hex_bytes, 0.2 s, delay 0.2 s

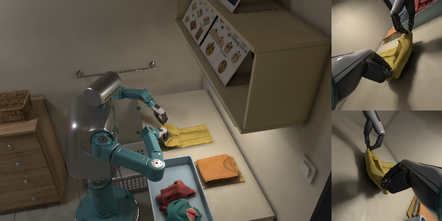R -55 1293 1418, 15 98 17, 65 -22 73, 0, tips 16 42 123, 22 56 125, 4 55 124. L -65 1302 1608, 19 97 -12, -82 22 53, 0, tips 16 -45 122, 22 -58 125, 4 -53 123. Base. Camera 1378, -2 60 80, 100 3 0

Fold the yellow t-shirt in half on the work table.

83078789F7907F47FEFFF80080080080080080080080080084086B88085E81382DFFF800800800800800800800800800800800800
